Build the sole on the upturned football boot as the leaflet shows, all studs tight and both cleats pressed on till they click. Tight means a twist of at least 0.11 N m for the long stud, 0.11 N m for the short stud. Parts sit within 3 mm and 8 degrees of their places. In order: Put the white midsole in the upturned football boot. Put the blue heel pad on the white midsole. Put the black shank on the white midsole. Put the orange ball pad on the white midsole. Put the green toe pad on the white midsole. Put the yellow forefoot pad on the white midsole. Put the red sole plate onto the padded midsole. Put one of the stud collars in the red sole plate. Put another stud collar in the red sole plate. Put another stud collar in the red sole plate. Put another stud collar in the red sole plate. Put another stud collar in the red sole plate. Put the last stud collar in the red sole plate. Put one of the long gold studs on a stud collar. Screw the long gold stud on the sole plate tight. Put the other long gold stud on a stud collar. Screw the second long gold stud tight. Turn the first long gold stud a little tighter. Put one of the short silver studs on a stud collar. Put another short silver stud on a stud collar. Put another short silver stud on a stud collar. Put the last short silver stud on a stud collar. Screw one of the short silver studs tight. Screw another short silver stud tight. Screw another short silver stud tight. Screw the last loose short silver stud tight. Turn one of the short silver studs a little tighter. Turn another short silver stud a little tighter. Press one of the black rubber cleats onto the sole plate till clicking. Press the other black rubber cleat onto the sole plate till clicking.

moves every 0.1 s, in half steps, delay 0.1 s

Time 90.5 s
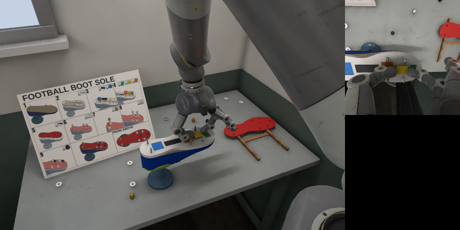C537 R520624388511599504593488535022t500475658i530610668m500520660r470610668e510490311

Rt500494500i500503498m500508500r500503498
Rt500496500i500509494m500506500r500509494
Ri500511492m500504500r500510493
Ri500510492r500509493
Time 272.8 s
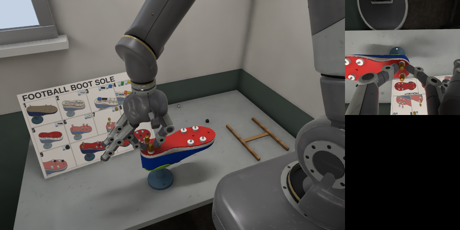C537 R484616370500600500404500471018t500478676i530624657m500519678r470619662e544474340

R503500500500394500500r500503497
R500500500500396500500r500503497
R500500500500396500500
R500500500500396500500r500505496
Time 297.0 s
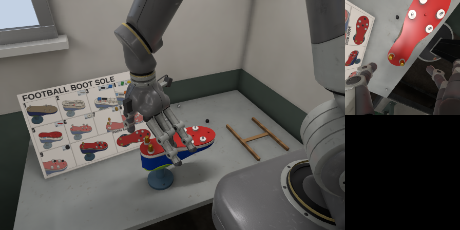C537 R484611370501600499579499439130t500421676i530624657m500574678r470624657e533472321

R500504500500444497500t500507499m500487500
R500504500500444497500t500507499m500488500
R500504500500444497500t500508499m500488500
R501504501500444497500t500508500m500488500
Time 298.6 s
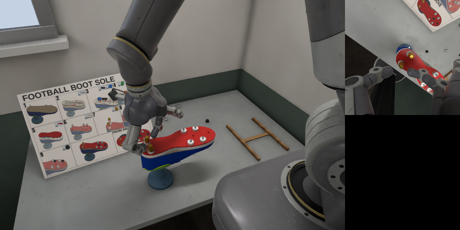C537 R484614370505600508550490586034t500465660i530624657m500521660r470624657e535472325

R501502499503452497500t500505500
R501502499501460499500t500506501
R500502500501470501500t500506501
R501502501501480501500t500506500
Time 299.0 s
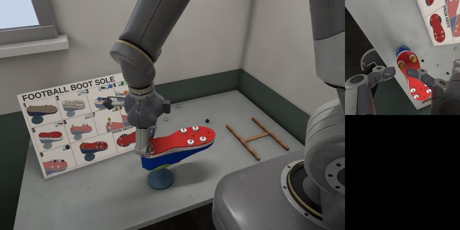C537 R484615370501599511512488599023t500473658i530624657m500519660r470624657e537472325

R501500499501488499500t500502500
Rt500501499i500499501m500497498r500499501
Rt500503500i500501500m500500499r500501500
Rm500501500
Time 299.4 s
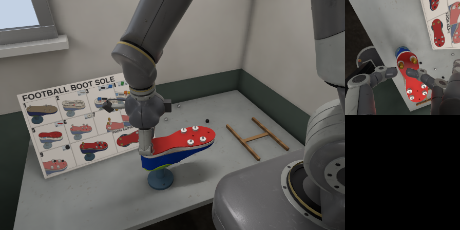C537 R484615370501599513504487599019t500476658i530624657m500518660r470624657e537471325

Rt500502500
R500508500
R501524501
R501532501
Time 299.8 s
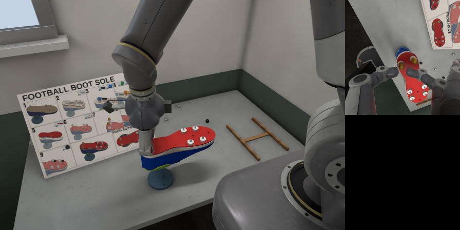C537 R484615370501599513504487599017t500479658i530624658m500519660r470624658e537472325

R501526501
R500514500
R500506500
hold
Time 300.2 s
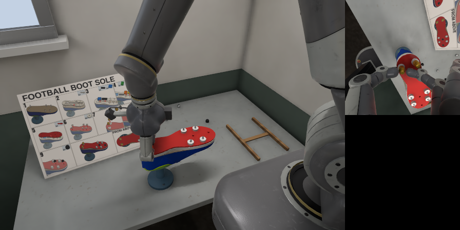C537 R484621370501599512504488599017t500479658i530624658m500519660r470624658e533474328

R500500500
hold
Rt500505500m500495500
R500498500
Rm500495500
Rt500499500m500498500
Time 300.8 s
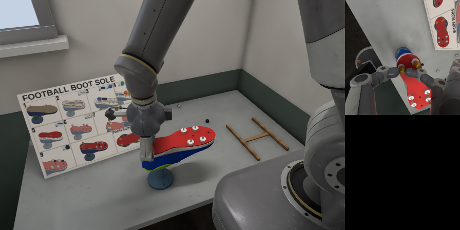C537 R484621370501599512504487599014t500480658i530624658m500517660r470624658e533474328

Rt500504497i500499501m500491495r500499501
Rt500510493i500496504m500483489r500496504
R500498500t500515491i500492507m500477485r500492507
Ri500491507m500479486r500491507
Rt500516491i500492506m500477486r500492506
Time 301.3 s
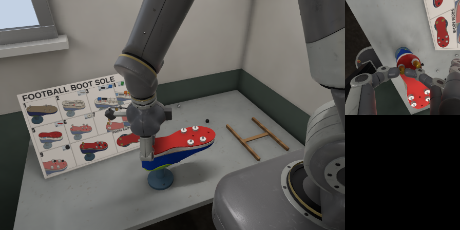C537 R484621370501599512504488599009t500482658i530620661m500514660r470620661e533474328

R500498500500504500500i500492506r500492506
R500498500500508500500i500492505r500492505
R500498500501514501500i500493505m500477485r500493505
R500498500501522501500
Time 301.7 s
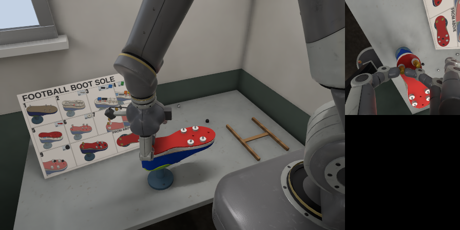C537 R484621370501599512506488599009t500482658i530612668m500514660r470612668e533474328

R500498500500530500500i500496502r500496502
R501498501500536500500i500501499r500501499
R500498500500538500500
R500500500500538500500i500498501r500498501
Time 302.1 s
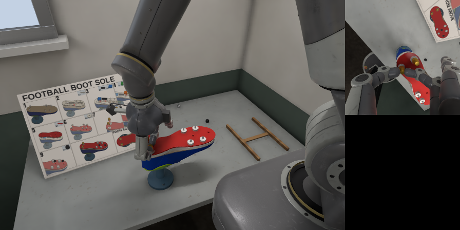C537 R484621370503599511528488595009t500482659i530604672m500514660r470604672e531474327

R500500500501538499500
R500500500501538499500
R501500501500538500500i500497502r500497502
R501500501501536501500
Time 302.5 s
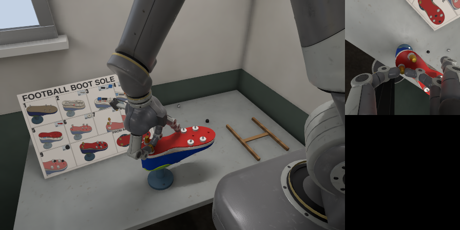C537 R484621370507599510554488583009t500482659i530603673m500514660r470603673e529475326

R501500501503536500500
R501500501501532499500i500500499r500500499
R501500501500524500500
R501500501500516500500i500500499r500500499
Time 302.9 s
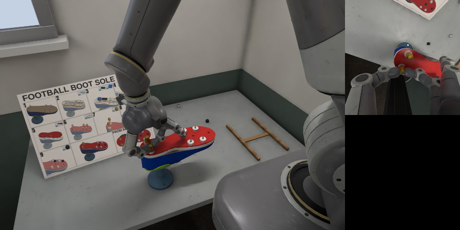C537 R484621370509599508574488566009t500482659i530601674m500514660r470601674e527476325

R500500500500496500500i500496502r500496502
Ri500494503r500494503
hold
hold
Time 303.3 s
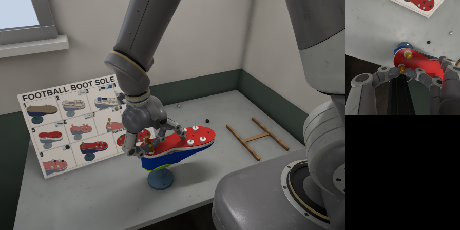C537 R484621370509599508575488565009t500482659i530599674m500514660r470599674e527476325

hold
Rt500512493m500482489
Rt500504498m500493497
Rt500499500i500501500m500501500r500501500
Rt500498500m500502500
Rt500496500m500503500
Rt500495500i500499500m500504500r500499500
Ri500499500r500499500
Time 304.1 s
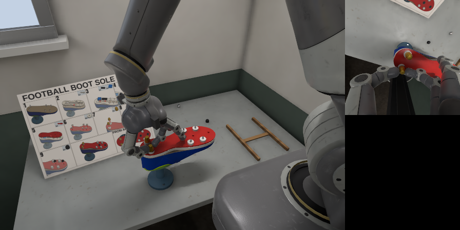C537 R484621370509599508575488565013t500480659i530597676m500516661r470597676e527476325

Rt500498500i500506496r500506496
Rt500501499i500517491r500517491
Ri500517490m500500499r500517490
R501496501i500516489r500516489
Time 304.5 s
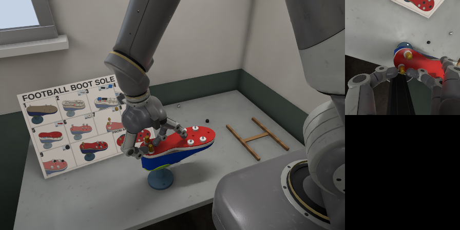C537 R484621370509599508575488565019t500477658i530607670m500519661r470607670e527476325

R501482501500496500500i500511491r500511491
R500470506500486500500i500511491r500511491
R492474524500454500500i500508494r500508494
R484490542500424500500
